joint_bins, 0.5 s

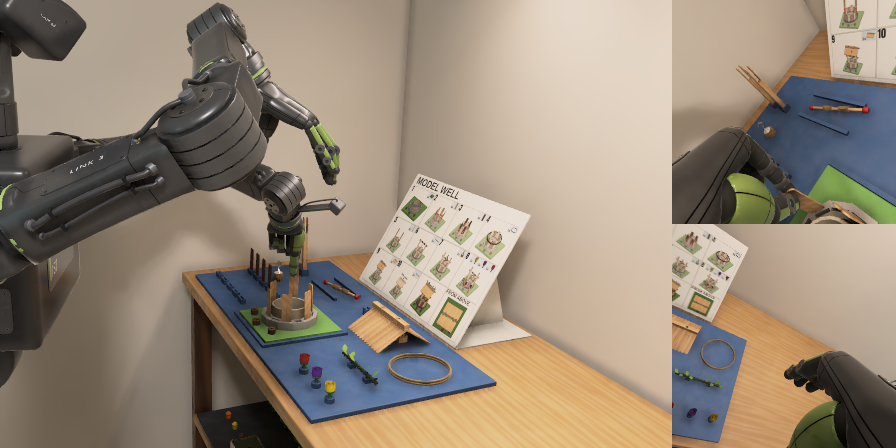R joints 116 15 -73 100 -98 106 -98, 426 9 393, 0 0 -100, 100 0 0, 96, tips 15 -12 123, 21 106 124, 4 106 125, -13 107 122, -28 104 102. L joints 93 56 -102 105 56 -106 127, 476 388 116, 2 7 -100, -16 -98 -8, 0, tips 15 -41 125, 17 -54 126, 6 -44 66, -10 -42 59, -22 -41 53. Torso joints 410. Base. Camera 330 -1023 601, 16 95 -26, 99 -15 4

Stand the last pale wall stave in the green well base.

128 128 128 128 128 128 128 255 128 128 128 128 128 128 128 128 128 128 128 128 128 128 128 124 127 127 128 126 130 131 1 128 128 128 128 128 128 128 128 128 128 128 128 128 128 128 128 128 128 128
